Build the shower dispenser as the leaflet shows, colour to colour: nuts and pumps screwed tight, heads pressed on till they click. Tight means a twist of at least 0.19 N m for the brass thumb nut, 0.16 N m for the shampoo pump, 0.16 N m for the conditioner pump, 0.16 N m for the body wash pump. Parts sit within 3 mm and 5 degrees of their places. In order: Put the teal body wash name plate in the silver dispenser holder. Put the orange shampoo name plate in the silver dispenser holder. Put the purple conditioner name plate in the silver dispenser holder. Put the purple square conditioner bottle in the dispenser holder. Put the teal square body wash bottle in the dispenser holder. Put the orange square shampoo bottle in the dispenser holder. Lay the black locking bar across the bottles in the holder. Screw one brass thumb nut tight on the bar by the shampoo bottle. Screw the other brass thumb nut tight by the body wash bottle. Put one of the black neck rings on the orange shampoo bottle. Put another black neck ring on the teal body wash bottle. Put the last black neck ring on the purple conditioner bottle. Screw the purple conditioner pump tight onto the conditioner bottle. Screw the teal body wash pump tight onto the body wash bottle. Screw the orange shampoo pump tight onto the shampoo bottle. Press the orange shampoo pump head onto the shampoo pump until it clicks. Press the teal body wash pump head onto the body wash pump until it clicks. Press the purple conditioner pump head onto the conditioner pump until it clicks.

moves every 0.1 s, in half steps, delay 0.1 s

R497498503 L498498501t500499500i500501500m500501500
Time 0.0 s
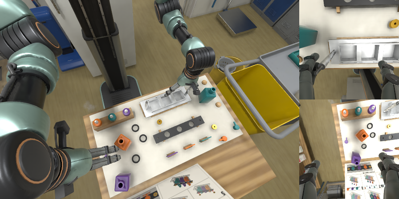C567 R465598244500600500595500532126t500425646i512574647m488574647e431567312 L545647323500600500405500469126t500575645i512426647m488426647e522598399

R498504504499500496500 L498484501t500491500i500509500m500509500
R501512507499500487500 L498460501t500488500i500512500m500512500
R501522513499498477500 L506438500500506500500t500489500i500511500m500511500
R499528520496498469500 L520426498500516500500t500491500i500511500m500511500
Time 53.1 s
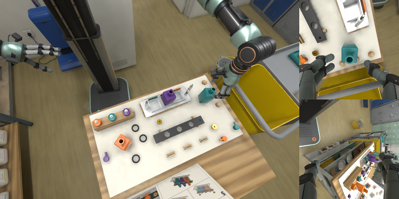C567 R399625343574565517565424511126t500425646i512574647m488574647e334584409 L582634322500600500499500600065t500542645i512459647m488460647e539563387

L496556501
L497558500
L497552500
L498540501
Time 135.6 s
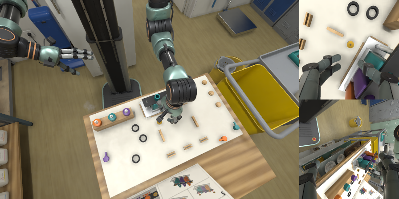C567 R432625340574565516565424510126t500425646i512574647m488574647e368584407 L525646292499600501423499564036t500528645i512474647m488474646e512599369

L478560490500452500500
L488562495499472498500
L494548500
L501524502
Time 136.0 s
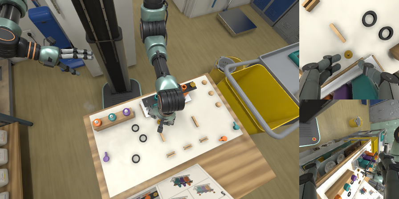C567 R432625340574565516565424510126t500425646i512574647m488574647e368584407 L520658288500600501404500530036t500528645i512474647m488474646e506599366

L501508504498500501500
hold
L500498503
L500500500
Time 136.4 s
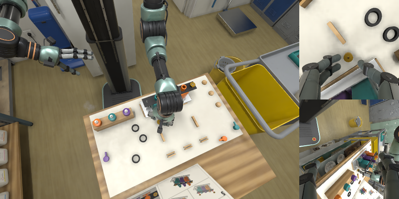C567 R432625340574565516565424510126t500425646i512574647m488574647e368584407 L520660289499600500404499529036t500528645i512474647m488474646e507599367

L499514498
L500526497500500497500
L500528500
L500524500
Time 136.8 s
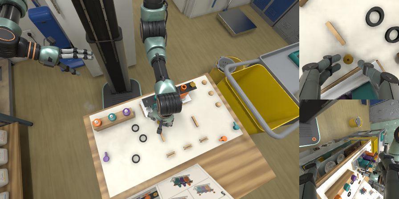C567 R432625340574565516565424510126t500425646i512574647m488574647e368584407 L520664288500600500404500530036t500528645i512474647m488474646e506599366

hold
hold
L500498503
hold
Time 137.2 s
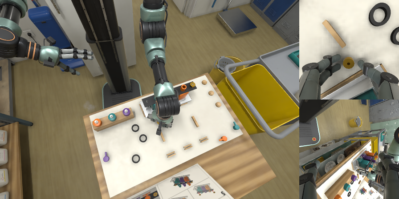C567 R432625340574565516565424510126t500425646i512574647m488574647e368584407 L520666288500600500404500529036t500528645i512474647m488474646e506599366

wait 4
L501498502
hold
hold
hold
Lt500496500i500505500m500504500
hold
Lt500496500i500505500m500504500
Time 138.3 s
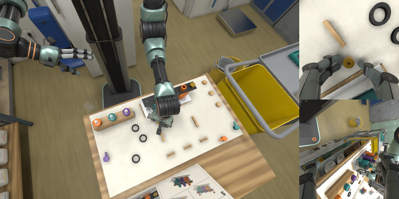C567 R432625340574565516565424510126t500425646i512574647m488574647e368584407 L520666288500600500404500530033t500526645i512476647m488475646e506599366

Lt500496500i500505500m500504500
Lt500496500i500505500m500504500
Lt500496500i500505500m500504500
Lt500496500i500505500m500504500
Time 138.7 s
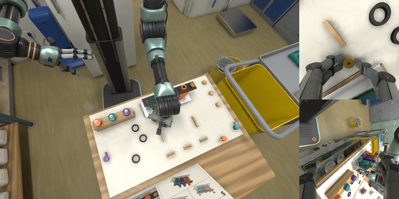C567 R432625340574565516565424510126t500425646i512574647m488574647e368584407 L520666288500600500404500530023t500521645i512482647m488480646e506599366

Lt500496500i500505500m500504500
Lt500501500i500501499m500504500
Lt500499500i500502499m500501500
L500500503t500493498i500506498m500504499
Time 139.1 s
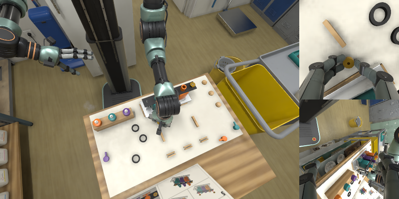C567 R432625340574565516565424510126t500425646i512574647m488574647e368584407 L520666288500600500404500530020t500520646i512484647m488483647e506599366

Lt500487495i500509497m500506497
Lt500486495i500510497m500508497
Li500511497m500509497
L504486507500494500500i500511496
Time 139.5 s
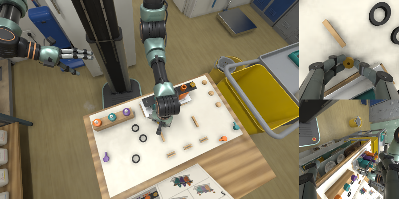C567 R432625340574565516565424510126t500425646i512574647m488574647e368584407 L520666288500600500404500530017t500518645i512485647m488483646e506599366

L509466516500482500500
L514444525500470500500
L519426537500460500500
L519428534500460500500
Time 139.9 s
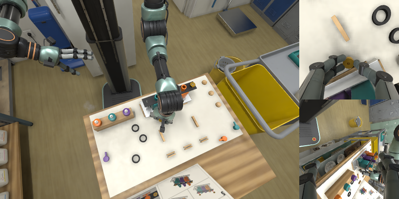C567 R432625340574565516564424510126t500425646i512574647m488574647e368584407 L522658292500600500401500514016t500518645i512485647m488484646e509600371

L517444528500466500500
L507466517501480502500
hold
hold
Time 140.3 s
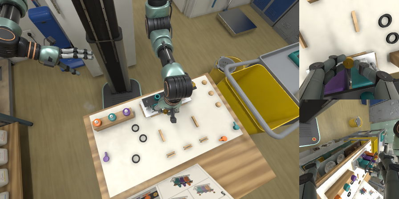C567 R432625340574565516565424510126t500425646i512574647m488574647e368584407 L525647297500600500400500493016t500518645i512485647m488484646e512600374

hold
L500498500
B501497500
B503486500
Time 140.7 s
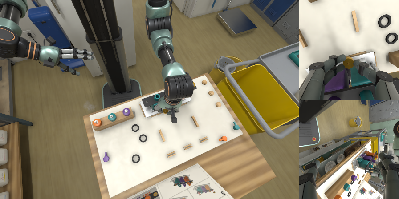C567 R432625340574565516565424510126t500425646i512574647m488574647e368584407 L525648296500600500400500493016t500518645i512485647m488484646e512600374

B506472500
B509458501
B511449501
B513441500
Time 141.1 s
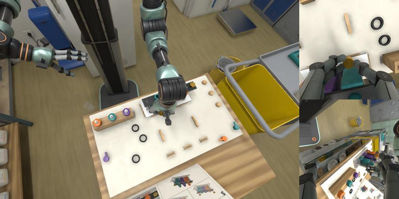C567 R424625336574566516565425511126t500425646i512574647m488574647e358584403 L517648293499600500400499493016t500518645i512485647m488484646e502600370

B513442500
B512446501
B510455501
B507466500
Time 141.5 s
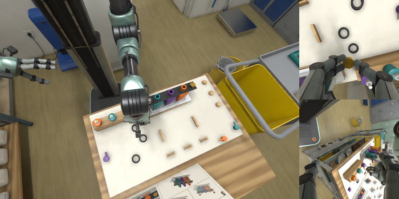C567 R396625324574565517564424510126t500425646i512574647m488574647e331584391 L489647281500600501400501493016t500518645i512485647m488484646e475600359

B504480500
hold
hold
hold
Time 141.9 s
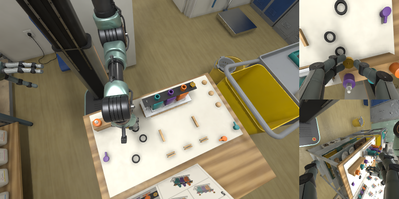C567 R389625322574565517564424510126t500425646i512574647m488574647e327584390 L482647279500600501400500493016t500518645i512485647m488484646e470600357

hold
hold
hold
hold
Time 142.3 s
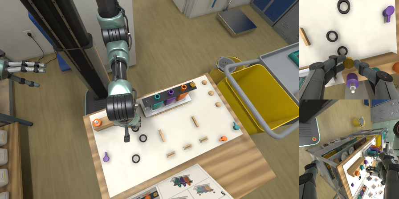C567 R391625322574565517565424510126t500425646i512574647m488574647e326584389 L484648279500600500400500493016t500518645i512485647m488484646e470600357

L500498503
hold
hold
L508482515500484500500
